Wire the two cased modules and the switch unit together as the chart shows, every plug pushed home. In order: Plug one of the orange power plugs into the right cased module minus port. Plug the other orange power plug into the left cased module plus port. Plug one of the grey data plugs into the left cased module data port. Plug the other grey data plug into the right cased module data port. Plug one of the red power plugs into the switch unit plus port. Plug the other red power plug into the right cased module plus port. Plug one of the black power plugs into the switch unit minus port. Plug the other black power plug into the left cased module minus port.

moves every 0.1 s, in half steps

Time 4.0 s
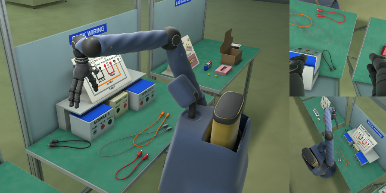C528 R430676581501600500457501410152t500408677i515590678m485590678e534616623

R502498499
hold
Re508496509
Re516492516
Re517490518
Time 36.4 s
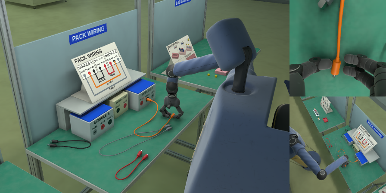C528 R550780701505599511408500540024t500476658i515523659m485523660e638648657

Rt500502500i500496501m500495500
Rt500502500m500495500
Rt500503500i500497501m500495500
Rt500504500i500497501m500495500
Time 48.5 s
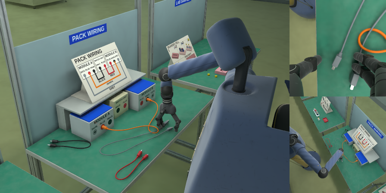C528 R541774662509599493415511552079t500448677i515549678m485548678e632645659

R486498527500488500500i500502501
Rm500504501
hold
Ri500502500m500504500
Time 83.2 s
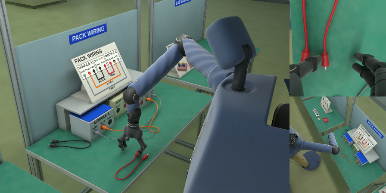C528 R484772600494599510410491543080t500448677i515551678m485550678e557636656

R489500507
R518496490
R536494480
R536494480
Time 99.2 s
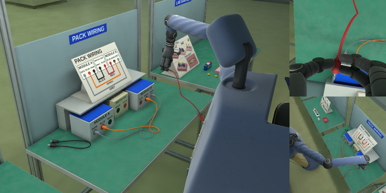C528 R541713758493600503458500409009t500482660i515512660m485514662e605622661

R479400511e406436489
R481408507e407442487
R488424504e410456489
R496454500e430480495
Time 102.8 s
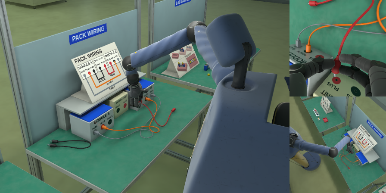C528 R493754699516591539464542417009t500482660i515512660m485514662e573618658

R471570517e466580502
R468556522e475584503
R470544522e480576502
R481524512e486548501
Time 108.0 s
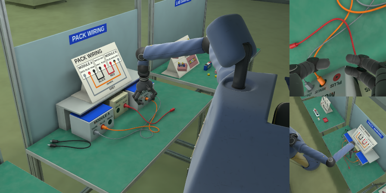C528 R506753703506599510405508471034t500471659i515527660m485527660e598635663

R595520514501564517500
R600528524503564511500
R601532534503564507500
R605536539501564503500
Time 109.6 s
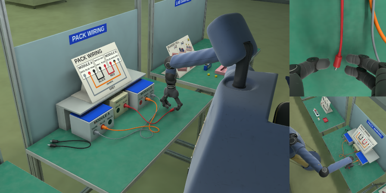C528 R551775721509599509421501561034t500471659i515527660m485527660e629644659

R504542500
R500520496
hold
R503496495
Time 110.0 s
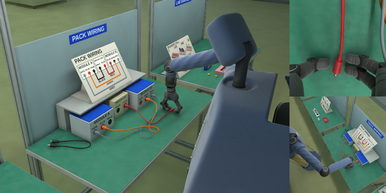C528 R551780721508599509421501561034t500471659i515527660m485527660e628646660

hold
Rt500505499i500496500m500496500
R499498497t500506499i500495500m500495500
R499500497t500505500m500495500
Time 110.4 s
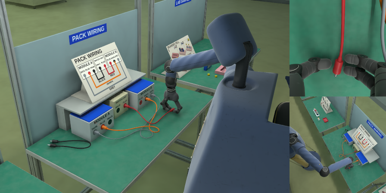C528 R551780721508599509421501561026t500475658i515524659m485524660e628646659

Rt500503500i500496500m500495500
Rt500502500i500496501m500495500
Rt500502500i500496501m500495500
Rt500503500i500496501m500495500
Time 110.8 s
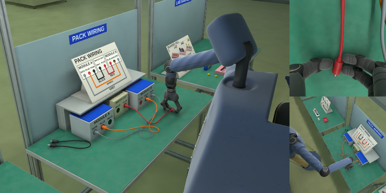C528 R551780721508599509421501561018t500478659i515519659m485518660e628646660

Rt500504500i500496501m500495500
Rt500504500i500496501m500495500
R501496498t500499500i500496501m500500499
Rt500502498i500499499m500498498
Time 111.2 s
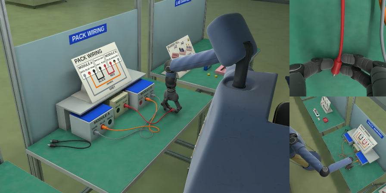C528 R551780721508599509421501561015t500479659i515515660m485516660e628646660

Rt500508496i500495498m500493497
Rt500513494i500493496m500490496
hold
Ri500492497m500490496
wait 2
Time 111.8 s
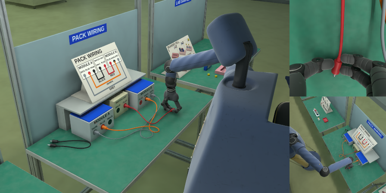C528 R551780721508599509421501561011t500481659i515515659m485515660e628646660

R501490498t500513493i500490496m500488495
R502480497t500515491i500488494m500486493
R502454497t500516491
R500430496500498500500
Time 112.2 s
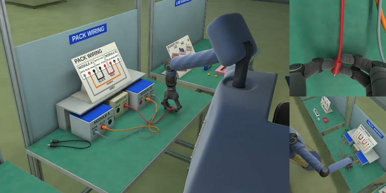C528 R551776721508599509421501561010t500481659i515514659m485514660e629645659

R493416493500486500500i500488494m500486493
R484420488500470500500
R474446484498454499500
R464474485498442499500
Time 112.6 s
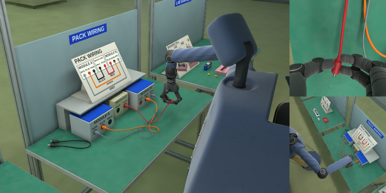C528 R548761719506599511410500544010t500482659i515514660m485515660e634643658

R460490485498434499500
R458490484498430499500
R458488484498430499500
R458490484500430500500
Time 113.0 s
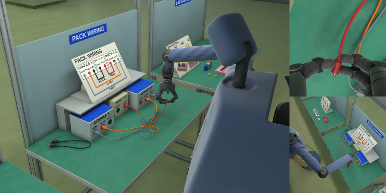C528 R539760716501599511400502497010t500482659i515514660m485515660e632643659

R460490485500430500500
R460488485500430500500
R458488484498430499500
R458490484498432499500
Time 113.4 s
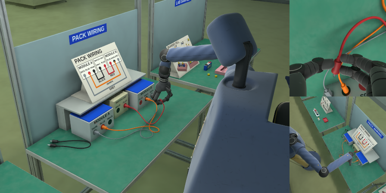C528 R531759713497599510414502449010t500482659i515514660m485515660e629642659

R457492485500432500500
R458496488500436500500
R452514498500446500500
R447534510500458500500
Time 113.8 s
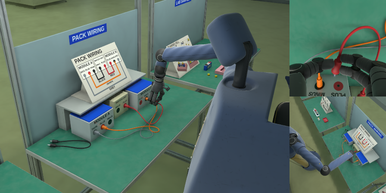C528 R521759712493599507445502416010t500482659i515514660m485515660e622643661

R451546519500476500500
R461542521500490500500e425482511
R480524514502498501500e449476506
hold
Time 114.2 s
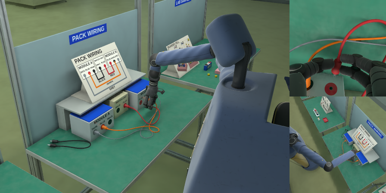C528 R513768716493600506455502411010t500482659i515514660m485515660e610642662

R501494498
hold
hold
hold
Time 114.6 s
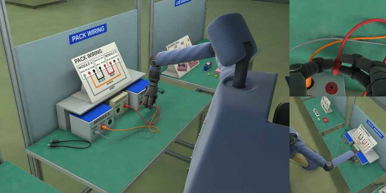C528 R513768716492599506455502411010t500482659i515514660m485514660e610641662

R482498510500498500500
R465498523501496498500
R458498526501494498500
R464498520
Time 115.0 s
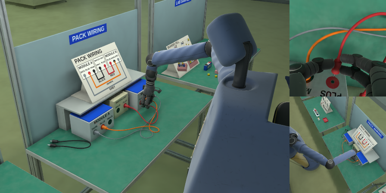C528 R507769720493600506457503410010t500482659i515514660m485514660e602641663

R474496515500498500500
R482492510
R491492504
hold
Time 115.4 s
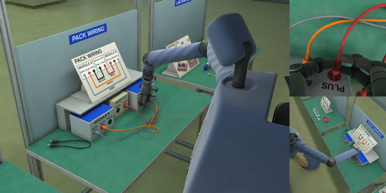C528 R503768723493600506458502409010t500482659i515514660m485515660e596641663

hold
R498496499
R493496503
R486496508
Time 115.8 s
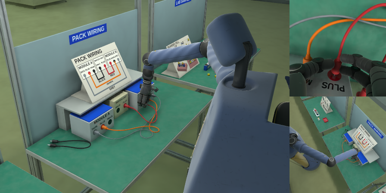C528 R503769723493600506458502409010t500482659i515514660m485515660e596642663

R482496510
R482496510
R480496509
R483496508
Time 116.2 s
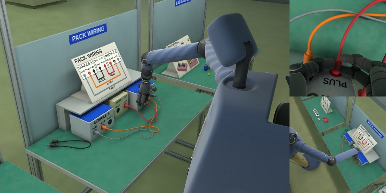C528 R501769725493600506458502409010t500482658i515514660m485515661e592642663

R489494503
R495494497
R501494494
R504494493
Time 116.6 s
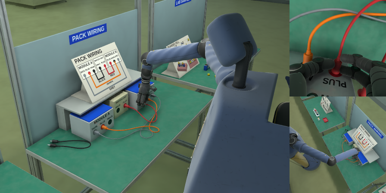C528 R500768725493600506458503409010t500482659i515514660m485515661e593642663

R502494492
hold
hold
R502486492
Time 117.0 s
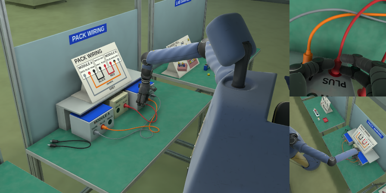C528 R500768724493600506458502409010t500482659i515514660m485514661e593642663

R505474491t500510494i500494496m500492495
R516454486t500499498i500505499m500504498
R528434477t500491500i500512500m500512499
R536436468t500488501i500515502m500514500
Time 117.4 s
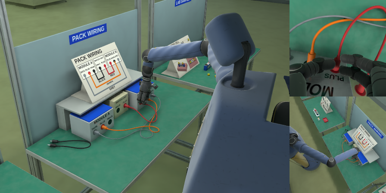C528 R503761722493600506458503409013t500481658i515517659m485517659e600639663

R538460469i500510501m500511501
R524484480t500496500
R509494494
Rt500500499
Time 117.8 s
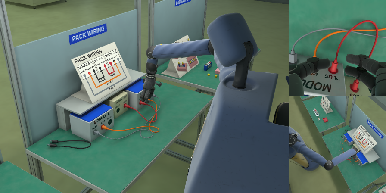C528 R508756718493600506458503409033t500471659i515527660m485527660e607638662

hold
hold
hold
R503494495
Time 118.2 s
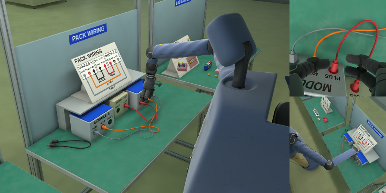C528 R508756719493600506458503409034t500471658i515527660m485528660e607638662

R503494495
hold
hold
R488488467500498500500t500498500i500503500m500502500
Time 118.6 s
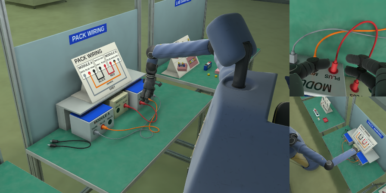C528 R509756718493600506458502409034t500471658i515527660m485528660e607638662

R473480434500496500500t500491503i500511506m500511506
R458472404500494500500t500487511i500519518m500519518
R450472390500494500500t500479518i500520517m500520517
R446470385497494501500e478490501
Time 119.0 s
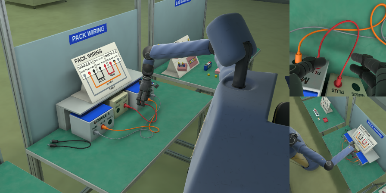C528 R501752701492600506461503408065t500458669i515545675m485546675e608637662

R448472386497492501500m500505503e469486500
R449470384497492501500t500495503
R451470381498492499500t500500499
R447472383497492501500
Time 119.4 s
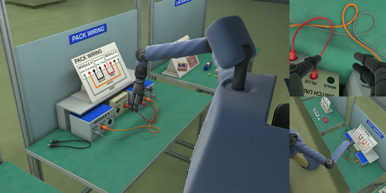C528 R490746678492599506466503406081t500447678i515550678m485551678e603635662

R443480387497492501500e442490499
R436484390497494501500e433488499
R430486389498494499500e422490497
R429494391498494499500e413496493
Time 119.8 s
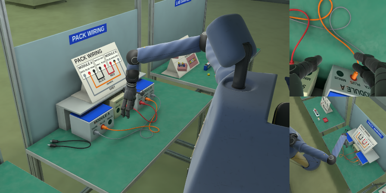C528 R477743655491600505471502404079t500448676i515550678m485551678e589632662

R426498396497494501500e412498491
R426500398497494501500e411498488
R430504400e409502484
R425504400500496500500e400504479
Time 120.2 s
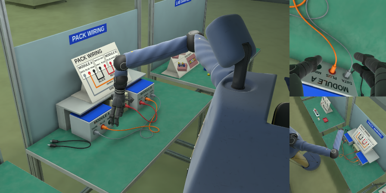C528 R461744634492600504474501403079t500448676i515550678m485551678e570631659

R420502397500494500500e396504474
R419500394499494502500e397504469
R426498398499494502500e405504467
R433498410e415502467
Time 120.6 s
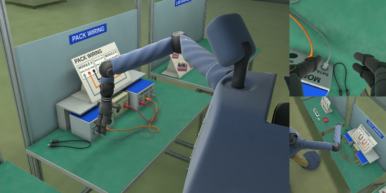C528 R445745613492600503478501403079t500448676i515550678m485551678e548631653

R444504423500496500500
R458502446
R473498464499498502500
R482500475499498502500
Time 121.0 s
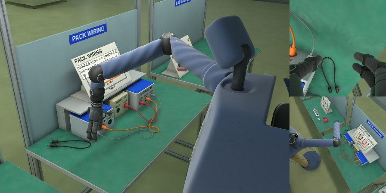C528 R435746602492600503480501402079t500448676i515550678m485551678e536631648

R486498477
R486498477
R484500476
R486500477
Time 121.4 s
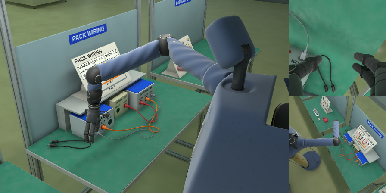C528 R432746597491600503480501402079t500448676i515550678m485551678e531632645

R487500476500498500500
R489498477
R488500478
R485498479
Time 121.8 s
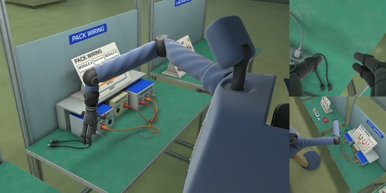C528 R429747593491600502481501402079t500448676i515550678m485551678e527633643

R486500477500498500500e478500486
R487498476
R486498477
R485496479
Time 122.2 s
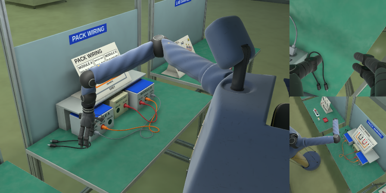C528 R426747589492600502482501402079t500448676i515550678m485551678e523632640

R486498480502498501500
R493502481
R498508485500496500500
R507520497500494500500
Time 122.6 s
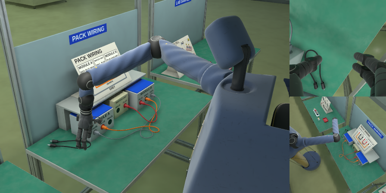C528 R424748586491600503484501401079t500448676i515550678m485551678e520633639

R513530510500492500500
R515536518500492500500
R508536526499492502500
R490536539499492502500e507518507
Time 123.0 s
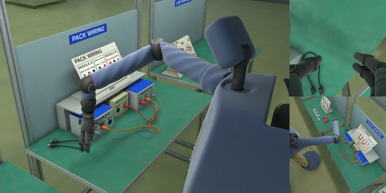C528 R426755589491600502489501401079t500448676i515550678m485551678e523637641

R469534551500492500500
R448526555502492501500
R434520553
R421504552501498503500
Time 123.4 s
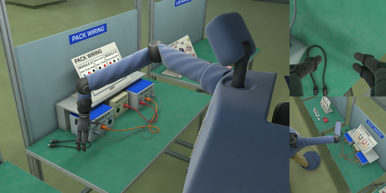C528 R416762601492600501495501400079t500448676i515550678m485551678e519640638

R412498552
R404498556e436508451
R399502562e424510440
R395502567e419520429
